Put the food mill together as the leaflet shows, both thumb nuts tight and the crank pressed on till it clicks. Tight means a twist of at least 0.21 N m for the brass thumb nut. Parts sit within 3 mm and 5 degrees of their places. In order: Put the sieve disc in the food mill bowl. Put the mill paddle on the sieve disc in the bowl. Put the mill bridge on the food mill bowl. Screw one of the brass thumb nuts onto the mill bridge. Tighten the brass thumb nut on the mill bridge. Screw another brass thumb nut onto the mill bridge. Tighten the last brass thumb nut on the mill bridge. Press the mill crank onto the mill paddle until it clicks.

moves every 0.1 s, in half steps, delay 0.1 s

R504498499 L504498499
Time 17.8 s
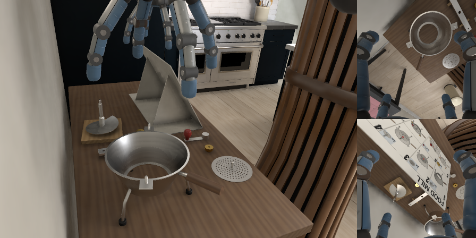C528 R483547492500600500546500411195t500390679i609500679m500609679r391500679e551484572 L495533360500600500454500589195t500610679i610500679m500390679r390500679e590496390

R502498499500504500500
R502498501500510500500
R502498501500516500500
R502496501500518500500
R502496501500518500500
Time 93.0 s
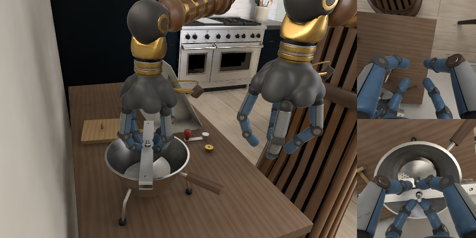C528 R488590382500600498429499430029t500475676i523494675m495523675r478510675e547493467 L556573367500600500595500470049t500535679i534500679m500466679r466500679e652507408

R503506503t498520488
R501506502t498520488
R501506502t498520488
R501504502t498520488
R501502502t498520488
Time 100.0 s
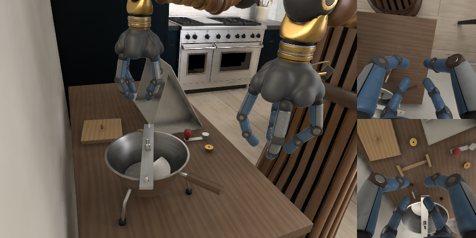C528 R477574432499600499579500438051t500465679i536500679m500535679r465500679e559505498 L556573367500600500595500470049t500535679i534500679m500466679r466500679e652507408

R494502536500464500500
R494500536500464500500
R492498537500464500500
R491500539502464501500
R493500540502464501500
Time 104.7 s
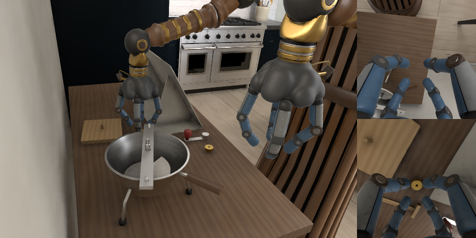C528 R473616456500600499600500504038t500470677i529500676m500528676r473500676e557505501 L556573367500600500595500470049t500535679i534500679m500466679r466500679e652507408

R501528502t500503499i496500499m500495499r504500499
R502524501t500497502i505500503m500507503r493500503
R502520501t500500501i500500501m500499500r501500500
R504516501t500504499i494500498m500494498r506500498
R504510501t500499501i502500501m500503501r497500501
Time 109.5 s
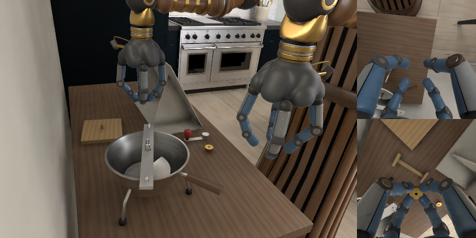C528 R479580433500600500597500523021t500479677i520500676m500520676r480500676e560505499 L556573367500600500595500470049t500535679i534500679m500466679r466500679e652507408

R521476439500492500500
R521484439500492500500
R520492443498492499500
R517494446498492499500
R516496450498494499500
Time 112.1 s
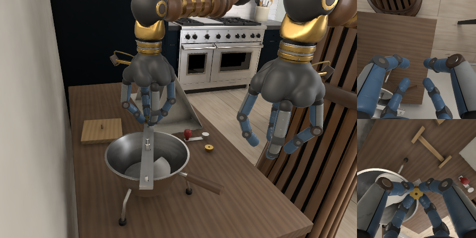C528 R487585410500600499594500533021t500479677i520500676m500520676r480500676e552502490 L556573367500600500595500470049t500535679i534500679m500466679r466500679e652507408

hold
R501500502
R501502502
R501502502
R501502502
R501504502
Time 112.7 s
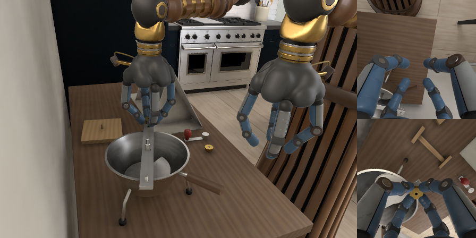C528 R487586410500600499594500533021t500479677i520500676m500520676r480500676e552502490 L556573367500600500595500470049t500535679i534500679m500466679r466500679e652507408

hold
R502500501
hold
Ri476501485m499479488r522501487
hold
hold
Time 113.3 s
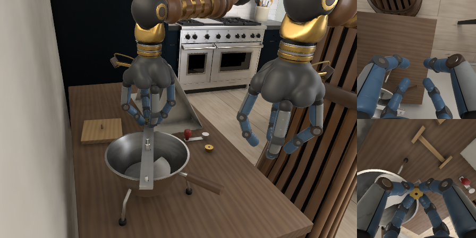C528 R487586409500600499594500533021t500479676i520500676m500520676r480500676e552502490 L556573367500600500595500470049t500535679i534500679m500466679r466500679e652507408

R501500502
R499502502
hold
hold
hold
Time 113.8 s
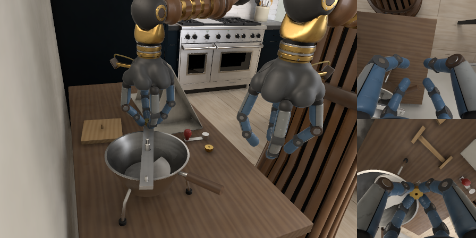C528 R486587410500600499594500533021t500480676i520501676m500520676r479500676e552502489 L556573367500600500595500470049t500535679i534500679m500466679r466500679e652507408

R501500502
R501502502t500513493i477501486m500479488
hold
R501504502
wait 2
R502504501
R502502501500504500500
R502502501500524500500t500512493i478501486r521501488
R502502501500548500500
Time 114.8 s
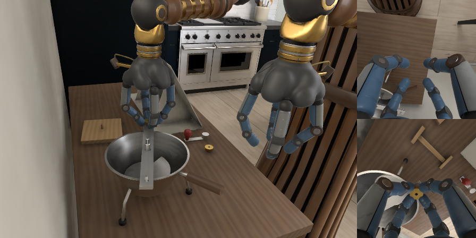C528 R486587409500600499597500526021t500480676i520501676m500520676r480501676e552502489 L556573367500600500595500470049t500535679i534500679m500466679r466500679e652507408

R502502501500574500500
R502502501500590500500
R504502501500596500500
R504504501500598500500
R504502501500598500500
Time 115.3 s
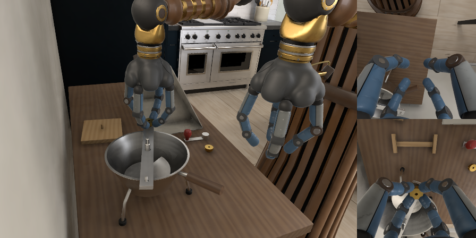C528 R486587409499600499585500448020t500480676i520500676m500520676r480501676e554502488 L556573367500600500595500470049t500535679i534500679m500466679r466500679e652507408

R504502501501598498500
R504502501501598498500
R502502501500598500500
R501502502500598500500
R503502503500598500500
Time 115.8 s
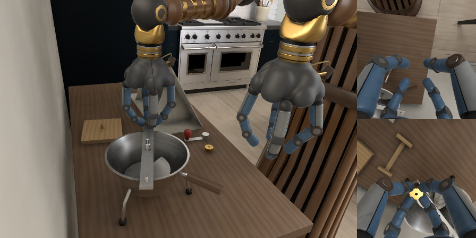C528 R486587409500600500509500400021t500480676i520500676m500520676r480501676e555502486 L556573367500600500595500470049t500535679i534500679m500466679r466500679e652507408

R503502503500598500500
R503502503500598500500
R503502503500598500500
R503502503500598500500
R503502503500598500500
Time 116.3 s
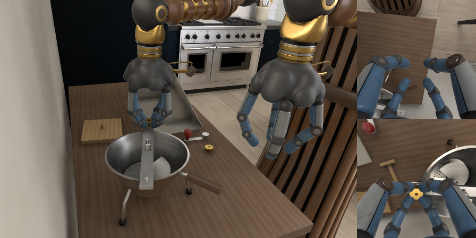C528 R486587409500600501426500432021t500480676i520500676m500520676r479501676e557502485 L556573367500600500595500470049t500535679i534500679m500466679r466500679e652507408

R503502503498598499500m500479487r521500487
R503502503498598499500
R501502502501598498500
R501500502501598498500
R503500503500598500500
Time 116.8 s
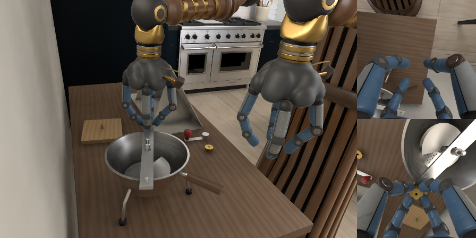C528 R485587409501600500402501518021t500480676i520500676m500520676r480501676e558502484 L556573367500600500595500470049t500535679i534500679m500466679r466500679e652507408

R503500503500598500500
R503500503500598500500
R503500503500596500500
R503500503500596500500
R503500503500596500500i477503486m499478487
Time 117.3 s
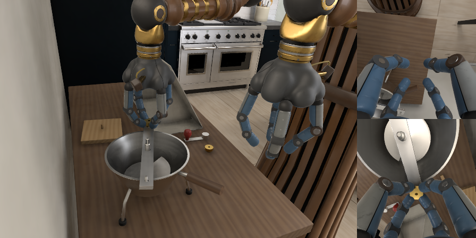C528 R486587410501600500456501590020t500480676i520500676m501520676r480501676e559502483 L556573367500600500595500470049t500535679i534500679m500466679r466500679e652507408

R502502501500596500500
R502502501500588500500
R504500501500572500500
R502500501500546500500
R502502501500518500500
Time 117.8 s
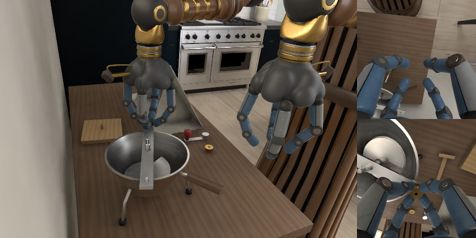C528 R486587410501600499526501597020t500480676i520501676m500520676r480500676e560502482 L556573367500600500595500470049t500535679i534500679m500466679r466500679e652507408

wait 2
Rt500508496i484501491m499484491r516500492
Rt500502499i495500498m500495498r505500498
Rt500499500i501500500m500501500r499500500
Rt500499500i501500500m500501500r499500500
Rt500498500i501500500m500501500r498500500
Rt500498500i502500500m500502500r498500500
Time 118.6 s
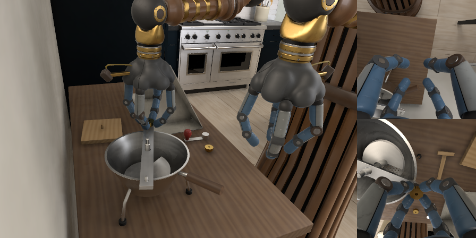C528 R486588410501600499527500596025t500477677i522501677m500522677r478500677e560502482 L556573367500600500595500470049t500535679i534500679m500466679r466500679e652507408

Rt500493500i507500500m500506500r493500500
Rt500493501i510500501m500509501r493500501
Rt500493502i508500502m500508502r493500502
hold
R501498502500494500500r497500501
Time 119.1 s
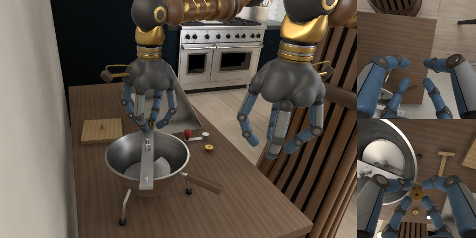C528 R486588410501600499527501596043t500469679i532501678m500531678r469500678e560502482 L556573367500600500595500470049t500535679i534500679m500466679r466500679e652507408

R501498502500474500500
R501500502500448500500t500499500i501499500
R501498502500424500500
R501498504500410500500
R501498502500404500500
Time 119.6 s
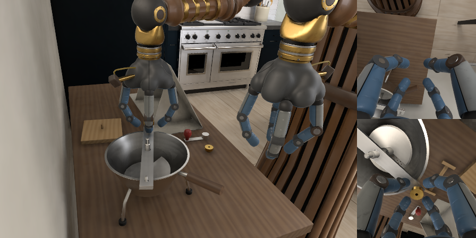C528 R486588410501600500473500596045t500467679i533500678m500532678r468500679e559502482 L556573367500600500595500470049t500535679i534500679m500466679r466500679e652507408

R502498501500404500500
R502498501498404499500
R501498502498404499500
R501498502500404500500
R499498502500404500500
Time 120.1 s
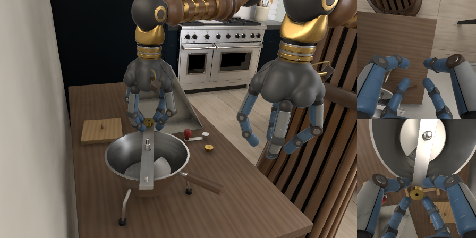C528 R486588410501600500407501537045t500467679i533500678m500532678r468500679e558502484 L556573367500600500595500470049t500535679i534500679m500466679r466500679e652507408

R499498502500404500500
R499498502500404500500
R501496502500404500500e497498497
R501498502500404500500
R504498501500402500500
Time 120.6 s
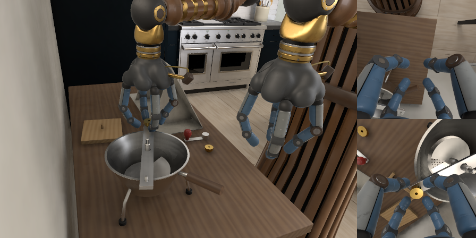C528 R486587409500600501415501448045t500467679i533500678m500532678r468500679e557502484 L556573367500600500595500470049t500535679i534500679m500466679r466500679e652507408

R502498501500402500500
R502498501500404500500
R501498502498404499500
R501498502498404499500
R501498502500404500500
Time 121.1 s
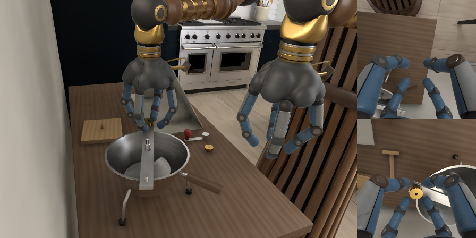C528 R486587409500600500490500400045t500467679i533500678m500532678r468500679e556502486 L556573367500600500595500470049t500535679i534500679m500466679r466500679e652507408

R501498502499404502500
R501498502499404502500
R501498502500404500500
R502496501500404500500
R502498501500404500500
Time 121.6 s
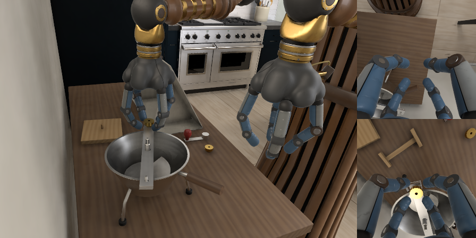C528 R486587409500600500573500432045t500467679i533500678m500532678r468500679e554502487 L556573367500600500595500470049t500535679i534500679m500466679r466500679e652507408

R504498501500404500500
R501498502500404500500
R501498502499404502500
R501498502498414501500
R503498503498430499500
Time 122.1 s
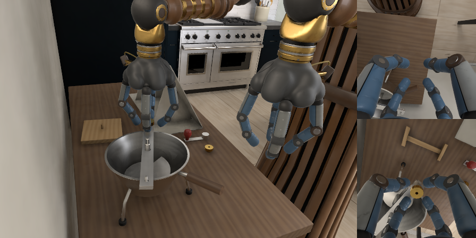C528 R487587409500600499599500515045t500467679i533500678m500532678r468500679e553502489 L556573367500600500595500470049t500535679i534500679m500466679r466500679e652507408

R501500502500458500500
R501500502500484500500
hold
hold
R501498502t500504500i497500500m500497500r503500500
Rt500509500i491500500m500491500r509500500
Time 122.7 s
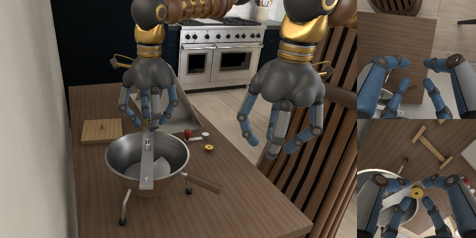C528 R487587409500600499594500533045t500467679i533500678m500532678r468500679e552502489 L556573367500600500595500470049t500535679i534500679m500466679r466500679e652507408

Rt500501500i499500500m500498500r502500500
Rt500507496i489500495m500489495r511500495
Rt500503500i497500500m500497500r503500500
Rt500503501
Rt500501502i500500502m500500502r500500502
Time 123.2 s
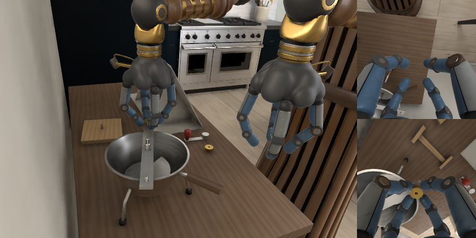C528 R487587409500600499594500533027t500476678i524500677m500523677r477500677e552502489 L556573367500600500595500470049t500535679i534500679m500466679r466500679e652507408

Rm500500501
Rt500508496i488500494m500488494r512500494
Rt500502500i498500500m500498500r502500500
Rt500503499i497500499m500497499r503500499
Rt500507497i492500496m500491496r508499496
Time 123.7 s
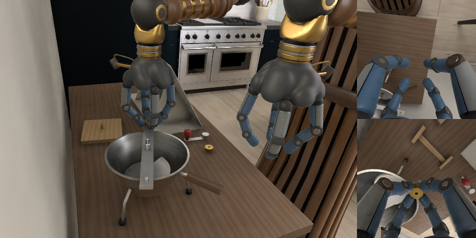C528 R487587409500600499594500533024t500478679i523500678m500522678r478501678e552502489 L556573367500600500595500470049t500535679i534500679m500466679r466500679e652507408

R501500502500508500500t500509495i487500493m500487493r513499493
R502498501500528500500i489500494m500489494r511499494
R502498501500552500500t500507496i491500495m500490495r509500495
R502498501500576500500
R502498501500590500500
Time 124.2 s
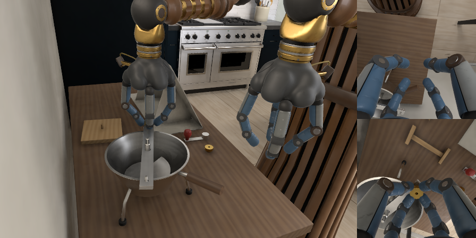C528 R487587409500600499600500496022t500479678i522499677m500521678r480501677e553502489 L556573367500600500595500470049t500535679i534500679m500466679r466500679e652507408

R502498501500596500500i490501495r510499495
R501498502500596500500t500508496i489501495m499489494
R503498503500596500500
R504498501500596500500
R504498501501596498500
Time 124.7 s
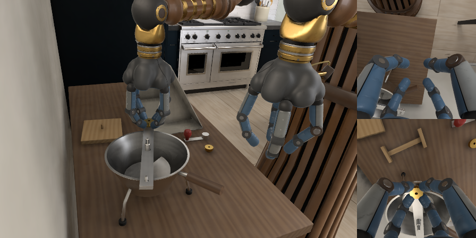C528 R486587409499600499558500419022t500478678i521500677m500520677r479500677e555502487 L556573367500600500595500470049t500535679i534500679m500466679r466500679e652507408

R503498503501596498500
R501498502500596500500
R502498501500596500500
R502498501500596500500
R504498501500596500500
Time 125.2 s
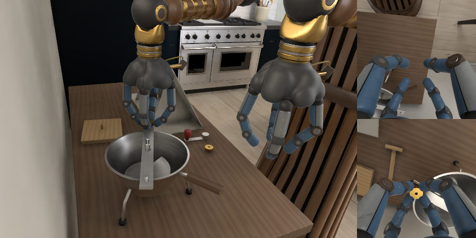C528 R486587409499600500471500404022t500479678i521500677m499520678r479500677e556502486 L556573367500600500595500470049t500535679i534500679m500466679r466500679e652507408

R503498503500598500500i491499495m501490495r511500495
R503500503501596498500
R503500503501596498500
R504500501500596500500
R504500501500596500500
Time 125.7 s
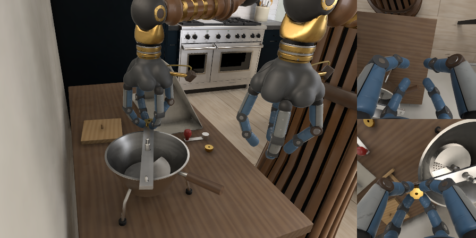C528 R485587409500600501406501465022t500479678i521500677m500521678r480501677e557502485 L556573367500600500595500470049t500535679i534500679m500466679r466500679e652507408

R504500501500596500500
R502500501500596500500
R502498501500596500500
R502498501498596499500
R500498500500596500500
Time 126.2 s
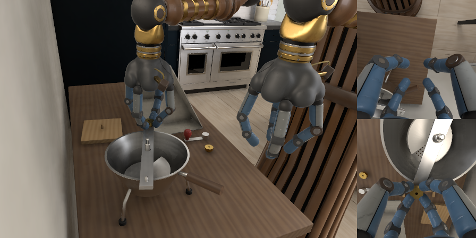C528 R486587410501600500416501553022t500479678i521500677m500521678r480501677e558502483 L556573367500600500595500470049t500535679i534500679m500466679r466500679e652507408

R500498500500596500500
R500498500499596502500
R500498500499598502500
R500498500500598500500
R502498501500594500500
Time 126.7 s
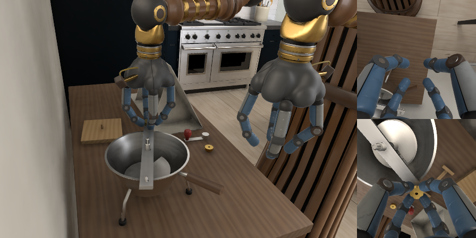C528 R486587410501600500492500600022t500479678i521500677m500521678r480501678e560502482 L556573367500600500595500470049t500535679i534500679m500466679r466500679e652507408

R502498501499580502500
R500500500499562502500
R500500500500536500500
hold
hold
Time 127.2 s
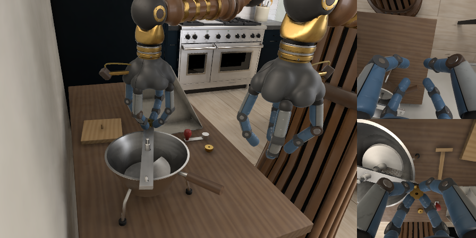C528 R486587410501600500539500592022t500479678i522500677m501521678r480501677e560502481 L556573367500600500595500470049t500535679i534500679m500466679r466500679e652507408

Rt500506497i492500496m499492496r508498496
Rt500502499i497500499m500497499r503499499
Rt500499500i501500500m500501500r499500500
Rr499500500
Rt500498500i502499500m500501500r498500500
Rt500497500i502499500m500502500r498500500
Rt500494500i505500500m500505500r494500500
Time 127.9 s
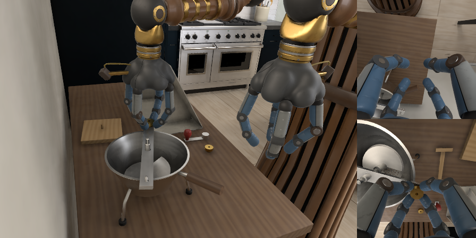C528 R486587409501600500538500592027t500477678i523500678m500524678r477501678e560502481 L556573367500600500595500470049t500535679i534500679m500466679r466500679e652507408

Rt500492501i508500501m500509500r491499501
R503498503t500493501
hold
Rt500498500i502500500r498500500
Rr499500500
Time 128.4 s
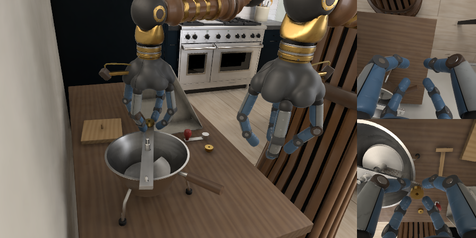C528 R486587409501600500538500592045t500468679i532499678m500533678r468500679e560502481 L556573367500600500595500470049t500535679i534500679m500466679r466500679e652507408

R501498502500498500500
R501498502500478500500
R501498502500454500500
R501500502500430500500
R501500502498412499500
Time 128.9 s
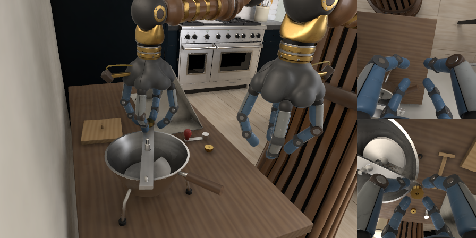C528 R486587410501600500507500600046t500467679i532499678m500533679r468500679e560502481 L556573367500600500595500470049t500535679i534500679m500466679r466500679e652507408

R501500502498404499500
R501498502499402502500
R501498502499402502500
R501498502500402500500
R499498502500402500500
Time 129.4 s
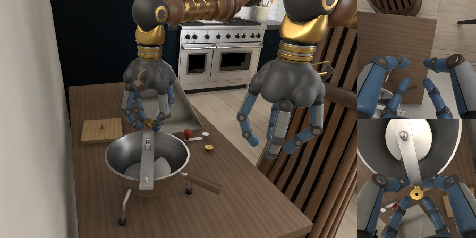C528 R486588410500600500424500565046t500467679i532499678m500533679r468500679e559502483 L556573367500600500595500470049t500535679i534500679m500466679r466500679e652507408

R499498502500402500500
R499498502500402500500
R499498502500402500500
R501498502500402500500
R503498503500402500500
